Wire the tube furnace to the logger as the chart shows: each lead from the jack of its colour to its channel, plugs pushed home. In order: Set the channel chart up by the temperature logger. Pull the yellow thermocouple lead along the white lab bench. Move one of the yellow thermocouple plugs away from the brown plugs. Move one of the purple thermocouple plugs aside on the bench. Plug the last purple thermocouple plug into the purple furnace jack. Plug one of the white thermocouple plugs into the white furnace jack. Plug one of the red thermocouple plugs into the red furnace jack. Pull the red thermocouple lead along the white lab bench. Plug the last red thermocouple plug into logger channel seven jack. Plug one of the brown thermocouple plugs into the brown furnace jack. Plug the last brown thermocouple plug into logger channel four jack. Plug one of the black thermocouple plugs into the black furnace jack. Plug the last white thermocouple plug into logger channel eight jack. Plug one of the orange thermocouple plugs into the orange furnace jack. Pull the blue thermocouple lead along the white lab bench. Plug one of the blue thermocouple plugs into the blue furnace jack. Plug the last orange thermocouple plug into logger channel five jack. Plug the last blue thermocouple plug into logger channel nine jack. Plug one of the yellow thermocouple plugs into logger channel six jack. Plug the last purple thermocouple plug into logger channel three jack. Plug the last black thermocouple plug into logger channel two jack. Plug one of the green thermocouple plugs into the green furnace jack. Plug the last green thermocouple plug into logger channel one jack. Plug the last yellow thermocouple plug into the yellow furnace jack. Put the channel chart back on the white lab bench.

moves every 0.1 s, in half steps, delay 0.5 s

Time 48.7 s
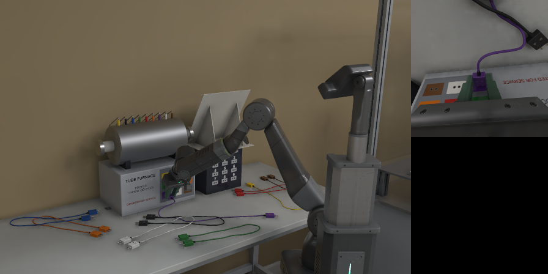C515 R463684694471587540418499443024e547581634

R500496503
R504496498
hold
R504494498
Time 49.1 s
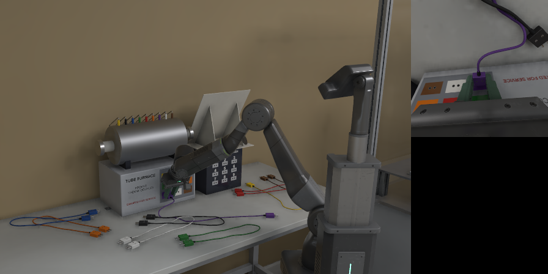C515 R462683695471587540418499443024e546582635

hold
hold
R503498500
hold
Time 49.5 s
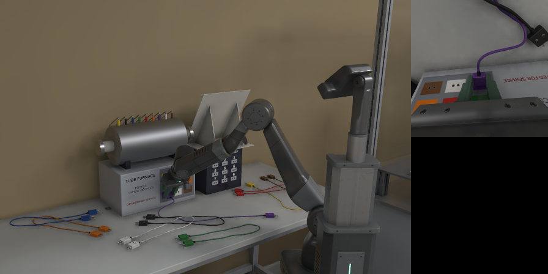C515 R462684695470587540418499443024e546581635

R503498500500500500500
hold
hold
hold
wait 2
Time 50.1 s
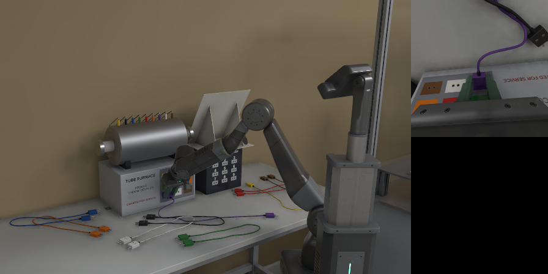C515 R462684695470587540418498442024e546581635

R501498498500500500515
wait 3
R503496500
R507486493502498501500
R508474481502490501500
R503460458500476500500
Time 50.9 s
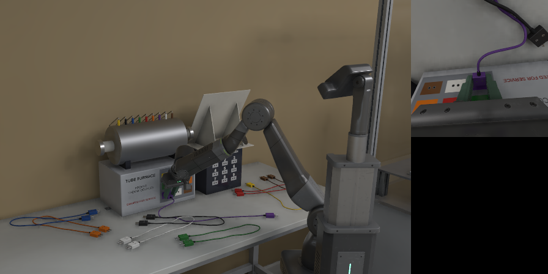C515 R462684695470587540418498442039e546581635

R492454435500460500500
R478464408500444500500
R466482389501432498500
R455496381501428498500
